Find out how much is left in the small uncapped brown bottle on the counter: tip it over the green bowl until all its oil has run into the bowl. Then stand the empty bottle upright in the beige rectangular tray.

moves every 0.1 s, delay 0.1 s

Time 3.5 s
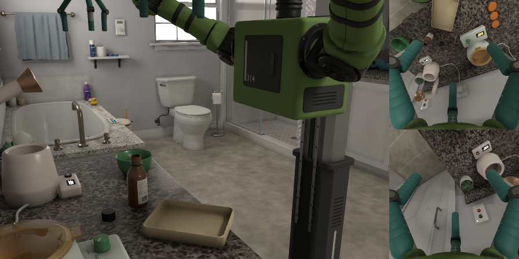C516 R431500486500600500543500410102e466474537 L494495394500600500543500410102e551471371

hold
L499501500
L499503501500501501500
L497507501499502501500e503498500
L495511501498503502497
L493515501498504503500e506496500
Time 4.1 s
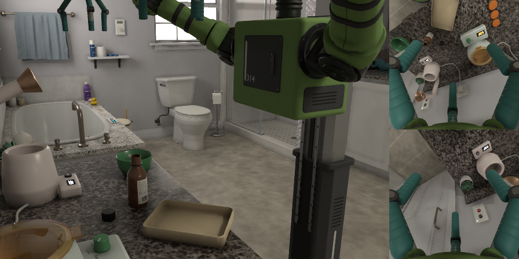C516 R431500486500600500543500410102e466474537 L493497394499600499542500409100e551471371

L491519502497505504500e507497499
L490523503497506505500
L488526504496508506495
L487528505495509506500e501507495
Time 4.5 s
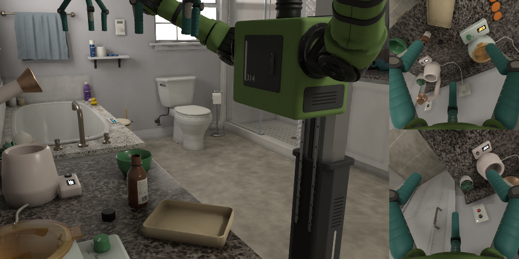C516 R431500486500600500543500410102e466474537 L490503395495600496537498407096e553470370

L486529506495510507500
L487529507494511508500
L487530508494512509496
L487530509493513510500
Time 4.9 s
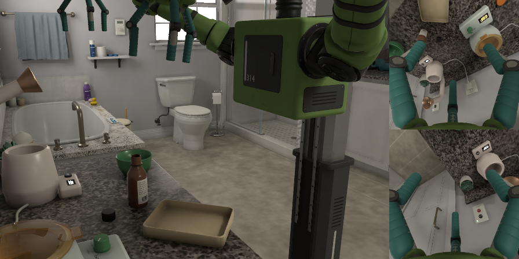C516 R431500486500600500543500410102e466474537 L486513396486599491526495404091e553473369

L487529509493513510500
L487529509492514510500
L487528509492515511495e501509495
L488529510492516512500
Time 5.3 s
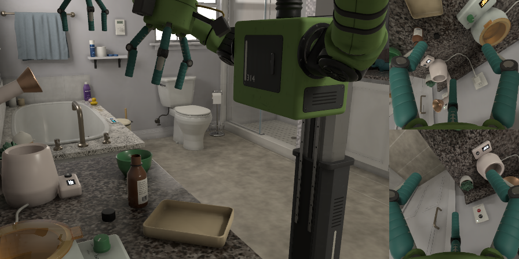C516 R431500486500600500543500410102e466474537 L481522399473595486512489401087e553477367

L489528511492516512500
L491528512491516512500
L491527512491517512496
L491527513491517512500
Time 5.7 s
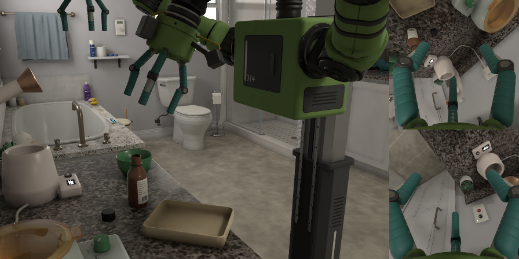C516 R431500486500600500543500410102e466474537 L478532403458589483496479402082e553480365

L491527514491517512500
L493527515491517512500
L494528515491517512497e496515496
L495527515491517513500
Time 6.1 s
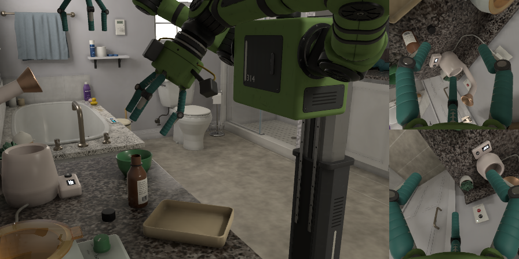C516 R431500486500600500543500410102e466474537 L475541407443581484481468407078e552485363

L496526515491517513500
L497525516491517513500
L497523515491517512500
L497522515491517512500
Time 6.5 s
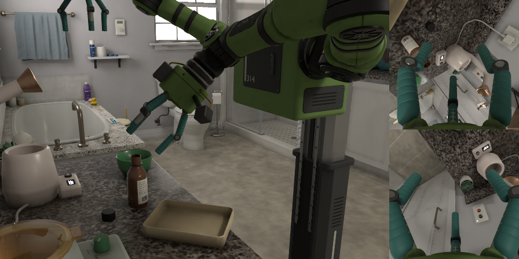C516 R431500486500600500543500410102e466475537 L474549413429570488469455416078e550491362

L498522514491517512500
L499521514491517512500
L500520513491517513500
L501518512491517513500e506524495
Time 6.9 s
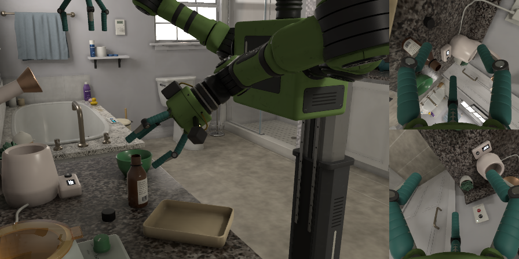C516 R431500486500600500543500410102e466475537 L473557417419559496461442429078e549500360

Re500499501 L501517512491517513500
L502515511491517512500
L502513510491517512500
L504513510491517512500e518526493
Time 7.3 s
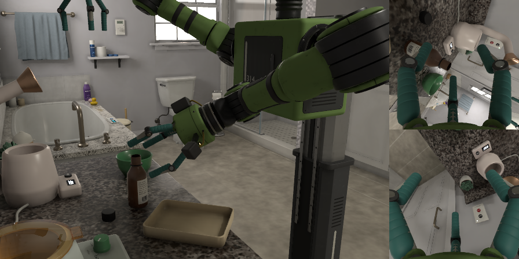C516 R431499485500600500543500410102e467475536 L473562421412547507458429443078e550507359

Re500501500 L504512509491517512500e522530493
L503511508491517512500
L502508506492516512500
L503508506493514510500
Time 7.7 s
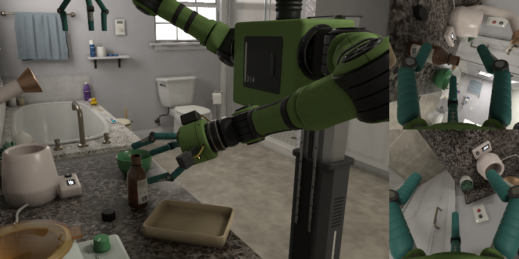C516 R431499485500600500543500410102e467475536 L474566424409536520459419459078e556516357

L503507505494512509500
L501505504495509506500
L500503502496507505500
L500501501
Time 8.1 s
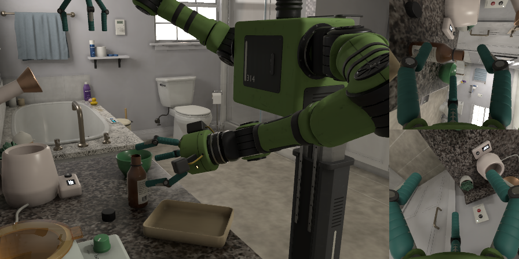C516 R431500486500600500543500410102e466475537 L475568426409529530462412470078e561520356

hold
hold
L500500501
L499501501
L498502502
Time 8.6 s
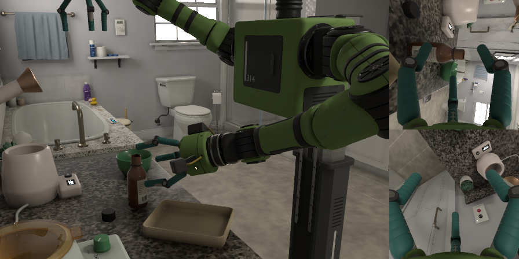C516 R431500486500600500543500410102e466475537 L475568426409528532463411473078e562521356

L496504502
L494505503
L491508504500500499500
L489510504
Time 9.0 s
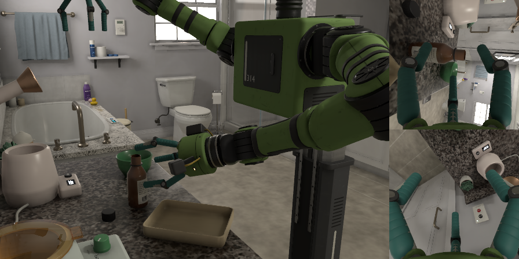C516 R431500486500600500543500410102e466475537 L474569426409528532463411473078e560521356

L488513505499500498500
L487514505
L487514506
L487515505500500499500
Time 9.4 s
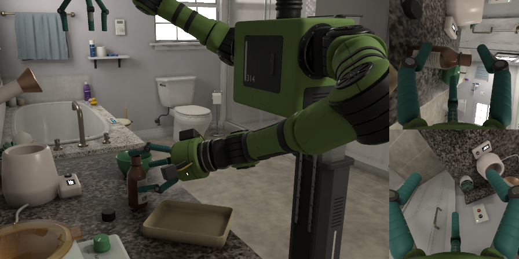C516 R431500486500600500543500410102e467475537 L470573428410529532462412473078e555523358

L488514506500500499500
L488514505
L489513505499500498500e484503507
L491512504
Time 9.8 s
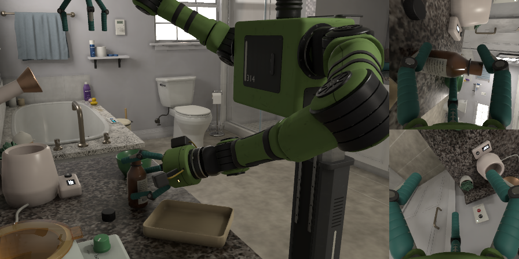C516 R431500486500600500543500410102e467475537 L466578430410530532461412473078e550526360

L493510503
L495508502
L496506502
hold
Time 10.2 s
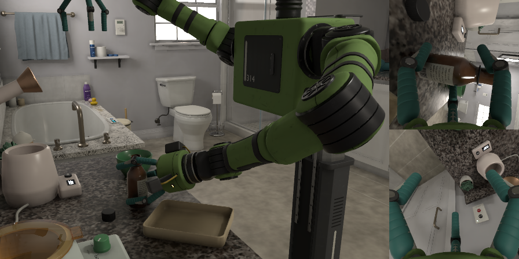C516 R431500486500600500543500410102e466474537 L463581431411532532460412474078e547528362

L499502501
hold
L500500500500500499494
hold
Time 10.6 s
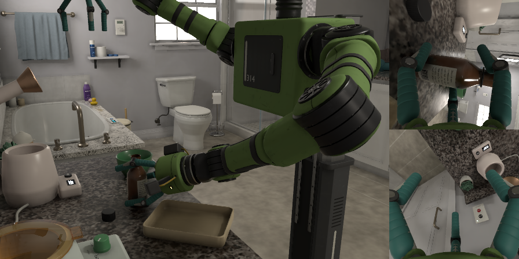C516 R431500486500600500543500410102e466474537 L463582431411532532460412474078e546528363

L500500501
hold
hold
hold
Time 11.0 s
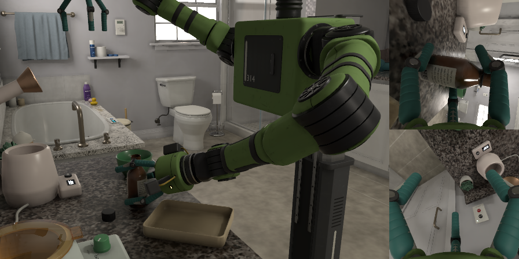C516 R431500486500600500543500410102e466475537 L463582432411533532459413474072e546528363

L500500500500500500494
hold
L500500501500500500496
hold
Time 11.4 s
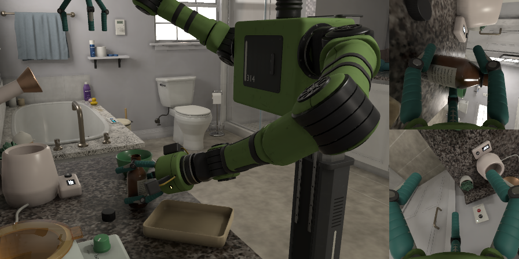C516 R431500486500600500543500410102e466475537 L463582432411533532459413474066e546528363

L501500501500500500495
hold
hold
hold
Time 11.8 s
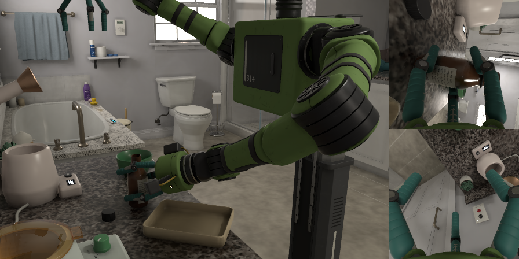C516 R431500486500600500543500410102e466474537 L463582432411533532459413474056e545528363

L500501500500500500494
hold
hold
L500500500500500500505
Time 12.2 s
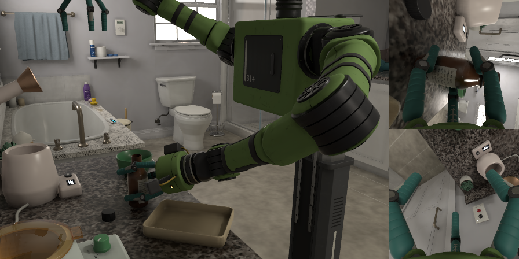C516 R431500486500600500543500410102e466474537 L463582432411532532459413474055e546528363

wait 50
L500499500
L500498500
L500495500
L499492500
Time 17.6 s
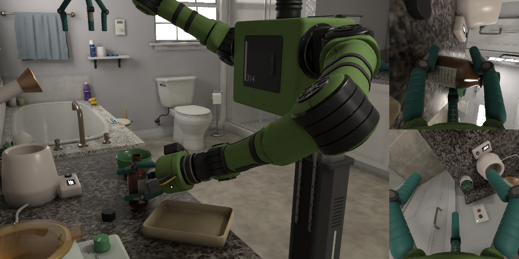C516 R431500486500600500543500410102e466475537 L463582432411533532459413474055e546528363

L499490501
L499488502
L499486503
L498485504e495487500
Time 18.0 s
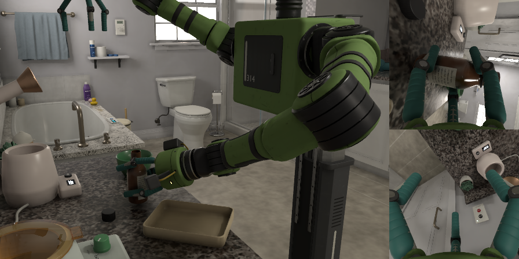C516 R431500486500600500543500410102e466474537 L463580432411533532459413474055e545526362

L497485505
L495485507
L495486508
L493487510
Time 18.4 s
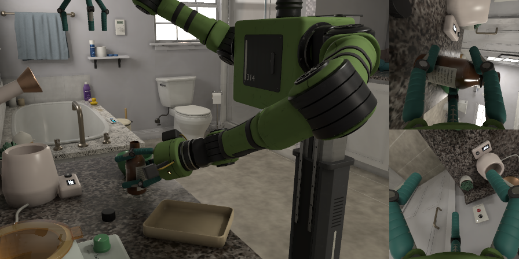C516 R431500486500600500543500410102e466474537 L462575434411533532459413474055e544522363

L493488512498501500500
L492490513497501501500
L492491514494501502500
L492493514493502503500
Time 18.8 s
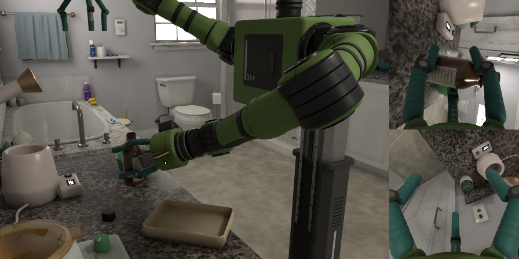C516 R431500486500600500543500410102e466474537 L460571437411533532459412476055e540520364

L490493514490502504500
L490495515489503504500e478488514
L489496517487503504500
L490498518486504504500
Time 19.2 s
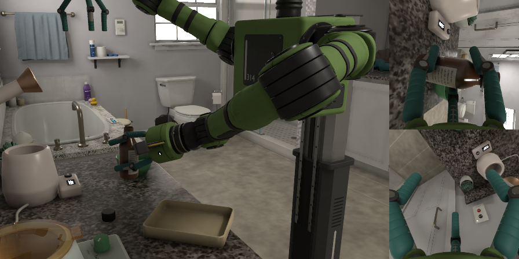C516 R431500486500600500543500410102e466474537 L456568442410532530462409485055e533517368

L489500519484504505500
L489501520484504506500
L488501521483504506500
L488501520483504506500e475491526
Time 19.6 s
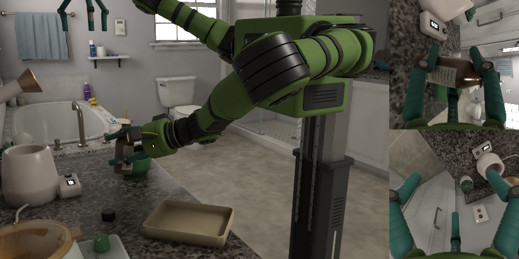C516 R431500486500600500543500410102e466474537 L453568448410532529467406503055e525514375

L489501519483504506500
L489502519484504506500
L490502518485504506500
L491502516486503506500
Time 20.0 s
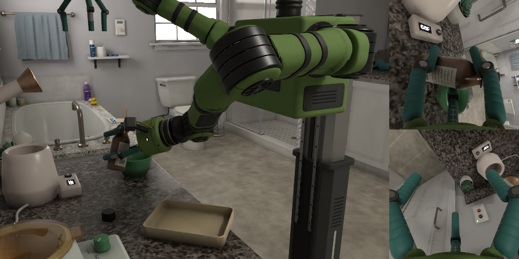C516 R431500486500600500543500410102e466474537 L449569455409531527474406522055e517512383

L493502513487503506500
L495501511488503505500
L497501508490502504500
L498500505492502503500
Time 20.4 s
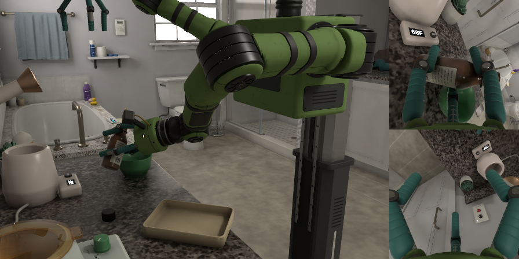C516 R431500486500600500543500410102e466474537 L446570459408529526482409537055e513511390

L498500502495501502500
L499500501
hold
hold
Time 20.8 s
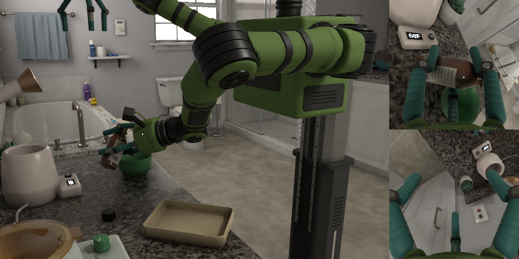C516 R431500486500600500543500410102e466474537 L446570461408528525485412544055e511511392

L500500500499500500500
L500500501
L500500501497500501500
L500500500496501502500e500502501
L499500500494501503500
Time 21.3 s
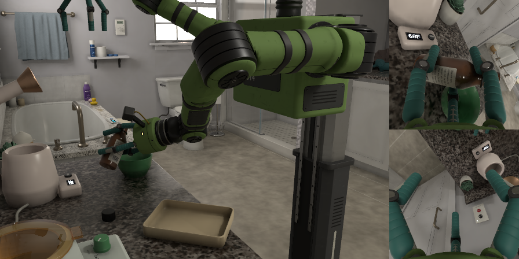C516 R431500486500600500543500410102e466474537 L446570461407528525485412546055e511511393

L499500500493502503500e501505498
L499499500493502503500
L499500500492502503500e502507497
L499500500492502503500
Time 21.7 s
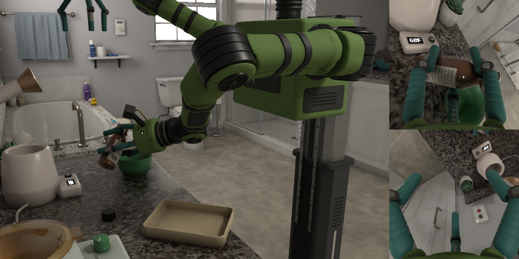C516 R431500486500600500543500410102e467475537 L445570461407527525489416553055e511512393

L499500501492502504500
L499500501492502504500
L499500501492503504500e500502501
Re500500500 L499500501492503503500e501504499
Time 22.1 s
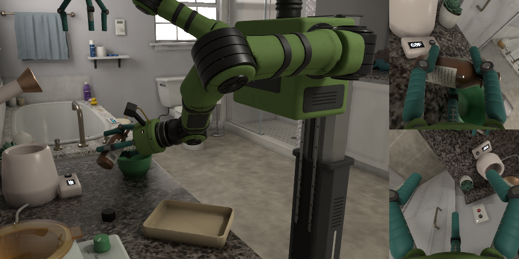C516 R431500486500600500543500410102e466474537 L445570461406526524494421561055e511513393

L500500500492502503500
L500501501492502503500e501507498
L499498501492502504500
L499499501492502504500e502506497
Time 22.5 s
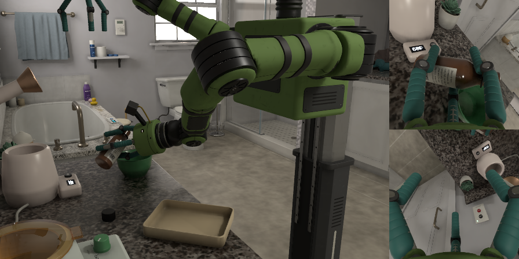C516 R431500486500600500543500410102e466475537 L445570461406524525499427568055e511514393

L499499501491502504500e502506498
Re499499501 L499500500491502504500
L499500500491502503500
L499500500492502503500
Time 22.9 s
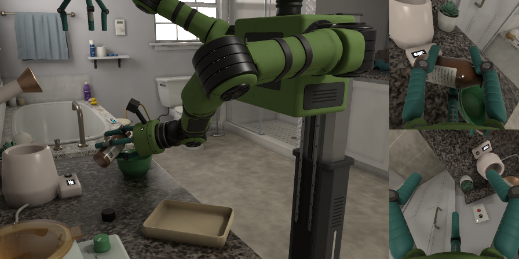C516 R431500486500600500543500410102e466474537 L444570462406523525504434575055e511516392

L499499501492502503500e499500501
L500500501492502504500
L500500502492502504500e501507499
L500500501492502504500
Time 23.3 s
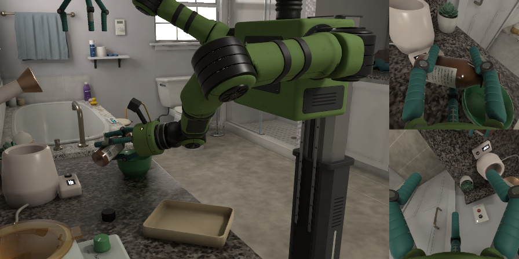C516 R431500486500600500543500410102e466475536 L444570462405521525508441580055e511516393

L499500502492502504500
L499500502492502504500
L499499503492502504500e499502502
L500499502491502503500e500504500
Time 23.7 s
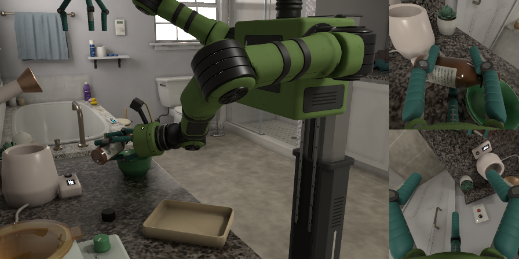C516 R431500486500600500543500410102e466475537 L444570462405519525512449585055e511517393

Re500500500 L500499502491502503500
L500500502492502503500e500503501
L500498502492502504500
L500500502492501504500
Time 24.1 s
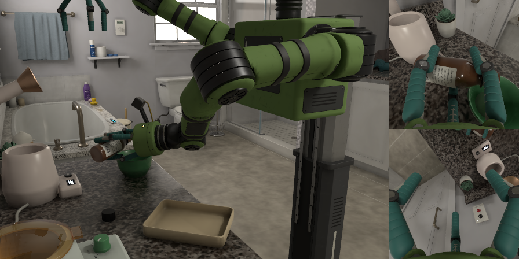C516 R431499485500600500543500410102e467475536 L444569463405518525516458589055e511517394

L501499502491501504500e500504501
L500498502492501504500
L500497502492501503500e502506498
L500497502492502504500
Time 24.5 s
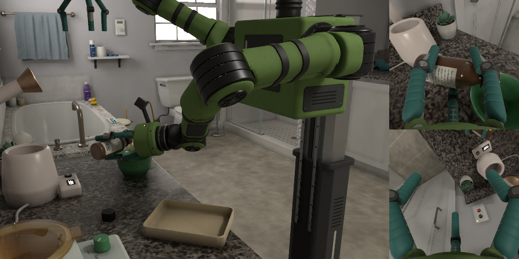C516 R431500486500600500543500410102e466474537 L444569464405516525519468593055e511519394

L501498503492502504500
L501498503492502504500
L501499503492501503500
L501499502492501503500
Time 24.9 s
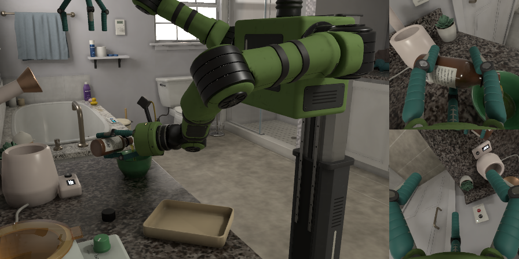C516 R431500486500600500543500410102e466474537 L444568465404514526522477595055e511519395

L501499502494501502500e499502501
L501499502495501502500e501506498
hold
L500498500498500501500
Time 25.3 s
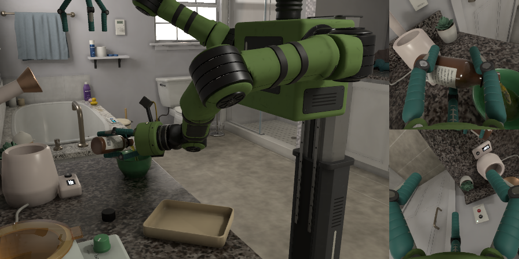C516 R431500486500600500543500410102e466475536 L444568465404514525523485596055e510519395

hold
hold
L500500500
hold
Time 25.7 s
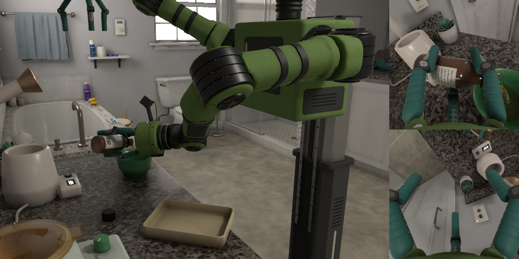C516 R431500486500600500543500410102e467475536 L444568465404513525523486596055e510520395

hold
hold
hold
hold
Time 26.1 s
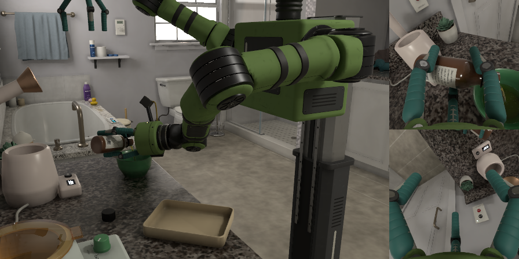C516 R431500486500600500543500410102e467475536 L444568465404513525523486596055e510520395

hold
hold
hold
hold
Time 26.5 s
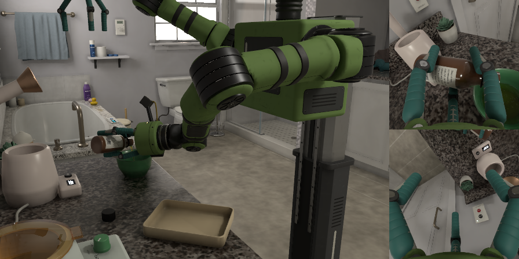C516 R431500486500600500543500410102e467475536 L444568465404513525523486596055e510520395

hold
L500499501499500501500
L500499501497501501500
L501498502495501502500
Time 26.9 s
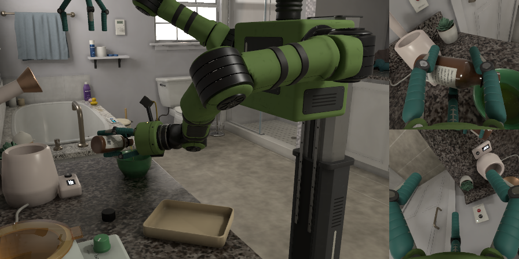C516 R431500486500600500543500410102e467475536 L444568465404513525523486596055e510520395

L501497502493501503500
L502497503492501503500
L501497504492501503500
L501498504492501503500
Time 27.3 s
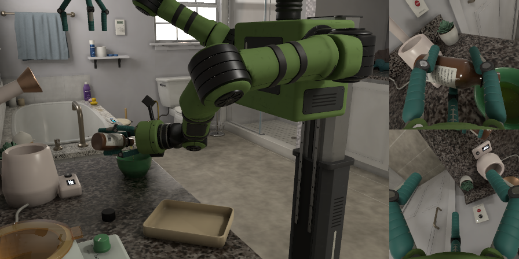C516 R431500486500600500543500410102e467475536 L445567466404512525525495597055e510519396

L501498504492501504500e499501503
L501498504491501504500e500504501
L501497504491501504500
L502497504491501504500e500505500
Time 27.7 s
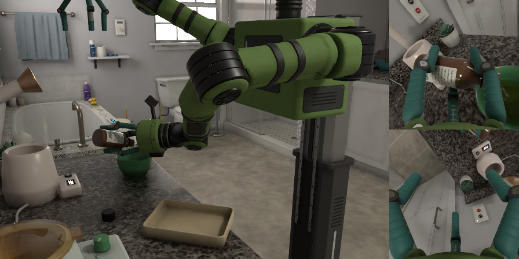C516 R431500486500600500543500410102e466475537 L445566468404511525526505596055e509518398

L501497504491501504500
L501497504491501503500
L501497504491501503500
L502497504491501503500
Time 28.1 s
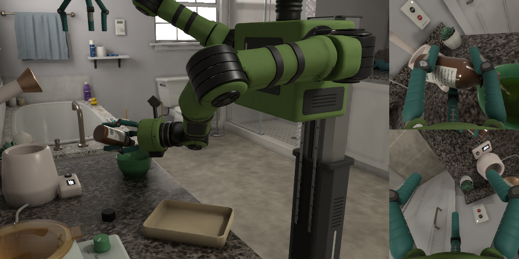C516 R431500486500600500543500410102e467475536 L445565469404509525527516595055e509519398

L502497504491501504500
L502497504491500504500
L502497505491500504500
L502497505491500503500
